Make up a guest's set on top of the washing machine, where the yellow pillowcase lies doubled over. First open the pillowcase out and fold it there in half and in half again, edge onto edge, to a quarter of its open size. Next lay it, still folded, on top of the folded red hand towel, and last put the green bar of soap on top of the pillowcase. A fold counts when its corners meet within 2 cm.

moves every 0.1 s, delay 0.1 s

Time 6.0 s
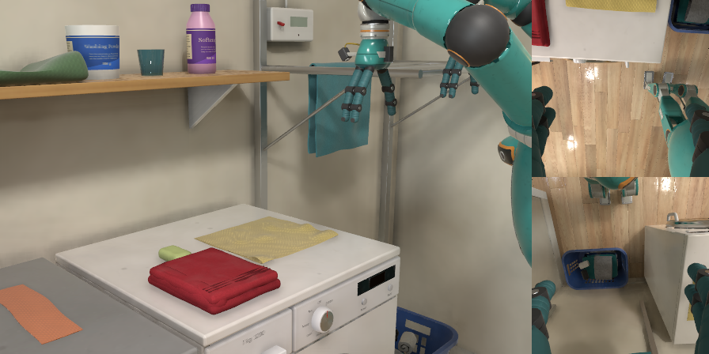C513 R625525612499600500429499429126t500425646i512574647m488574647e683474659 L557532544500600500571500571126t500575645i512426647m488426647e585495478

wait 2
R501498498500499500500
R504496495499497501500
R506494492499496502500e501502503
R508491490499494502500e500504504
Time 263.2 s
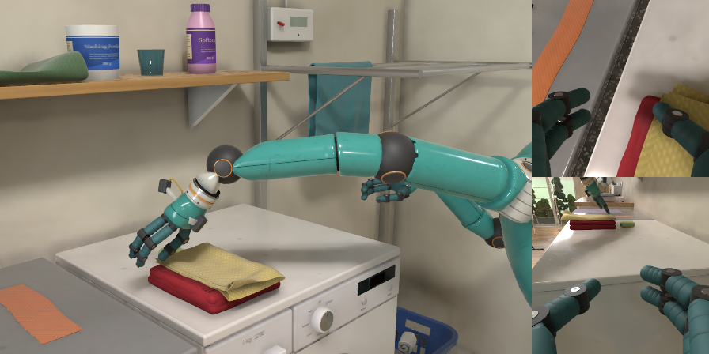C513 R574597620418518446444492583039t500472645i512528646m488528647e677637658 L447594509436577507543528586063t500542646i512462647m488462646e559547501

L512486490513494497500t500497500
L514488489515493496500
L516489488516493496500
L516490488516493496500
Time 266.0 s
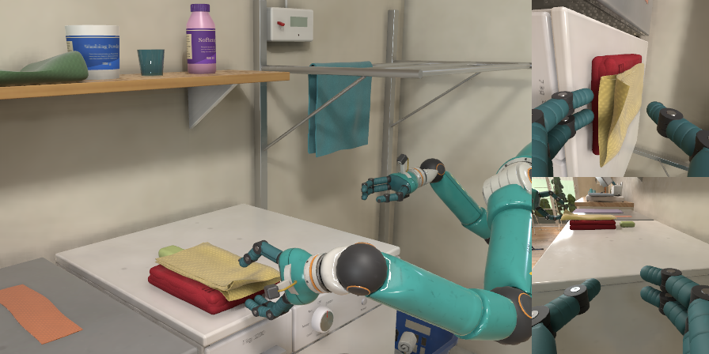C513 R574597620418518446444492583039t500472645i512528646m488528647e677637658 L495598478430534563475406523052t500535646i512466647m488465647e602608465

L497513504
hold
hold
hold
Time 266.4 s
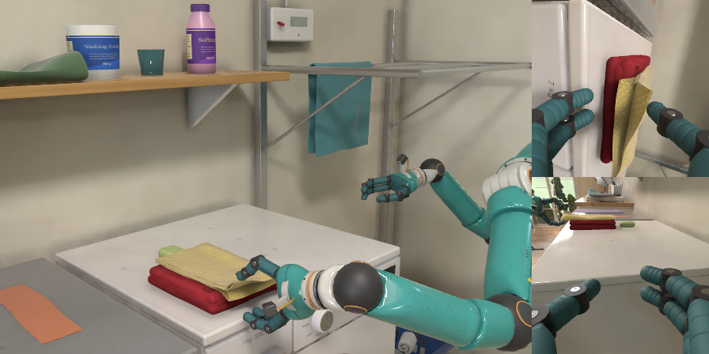C513 R574597620418518446444492583039t500472645i512528646m488528647e677637658 L494602480430534563474406522052t500535646i512466647m488465647e602610466

hold
L497496500502500503500t500502500i500498500m500499500
L493494500505500506500
L489496503506500507500
L487499506506500507500t500499500i500501500
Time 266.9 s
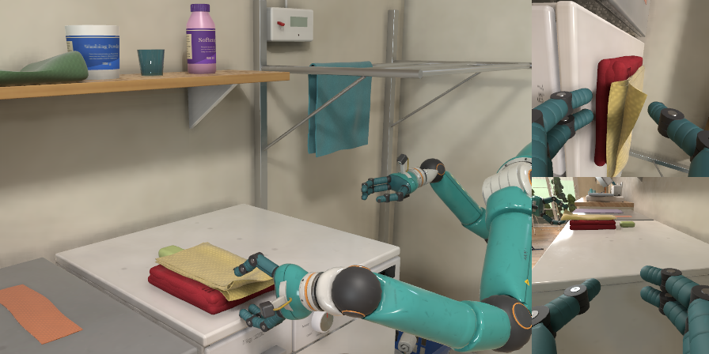C513 R574597620418518446444492583039t500472645i512528646m488528647e677637658 L492600480428525565481403516055t500537646i512464647m488465647e599612468

L488500508506500506500t500499500i500501500
L490501509505500505500t500497500i500503500m500503500
L493501507504500504500t500496500
L496503504504500504500t500492498i500505499m500506499
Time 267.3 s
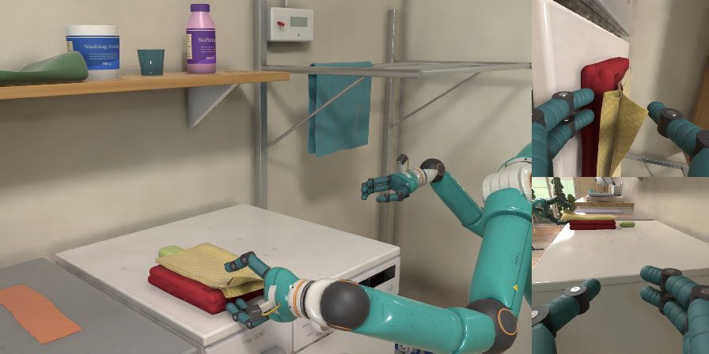C513 R574597620418518446444492583039t500472645i512528646m488528647e677637658 L487600483426515566489401509050t500534646i512468647m488467647e596616472

L499503501503500504500t500487497i500509498m500509498
L500503500503500503500t500490498i500507499m500508499
L501502499504500503500t500490498i500507499m500508499
L501502499503500504500t500491498i500508499m500508499
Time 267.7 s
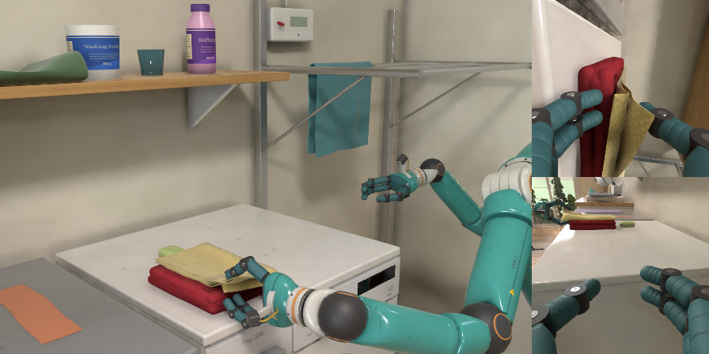C513 R574597620418518446444492583039t500472645i512528646m488528647e677637658 L487600483426508567494400504028t500522643i512477645m488477645e596619474

L501502500503500503500t500492499i500507499m500508499
L500502500502500502500t500494499i500506499m500507499
Lt500495499i500506499m500506499
L500501500t500498500i500503500m500503500
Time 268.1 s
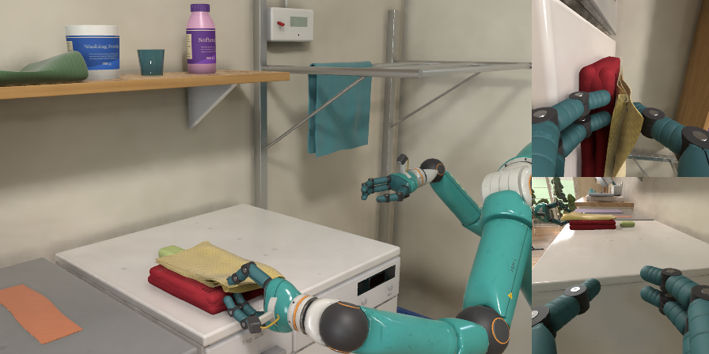C513 R574597620418518446444492583039t500472645i512528646m488528647e677637658 L487601483426503567497400502012t500514642i512484644m488485644e595621476

Lt500501501i500501501m500500501
Lt500502502i500499501
Lt500503502i500499501m500498501
Li500499501m500498501
Lt500502501
Li500499501m500499501
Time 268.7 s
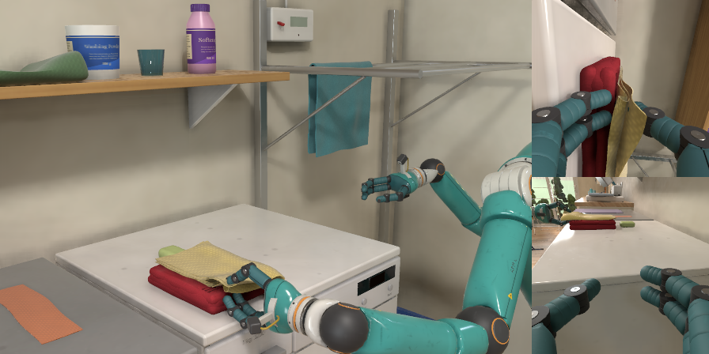C513 R574597620418518446444492583039t500472645i512528646m488528647e677637658 L488601483426503567497400502018t500518645i512483646m488483646e595621476

hold
L500501500t500501501
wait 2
L501499499496500496500
L502497498492500491500
L503496497490500489500
L503496497489500488500
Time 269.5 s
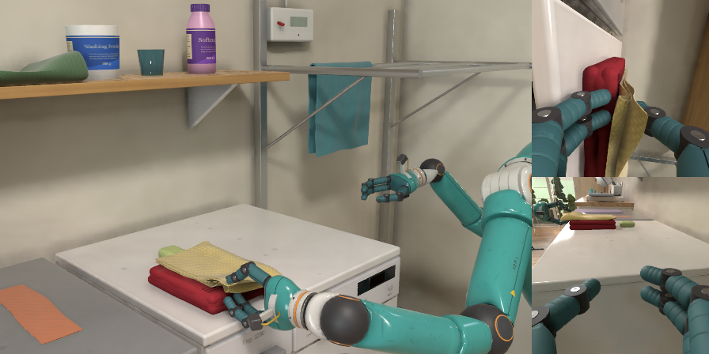C513 R574597620418518446444492583039t500472645i512528646m488528647e677637658 L488601482426515566489401509018t500518645i512483646m488483646e597615471

L503496496489500488500e500477485
L503497496489500488500
L502497497490500489500
L502496498491500491500
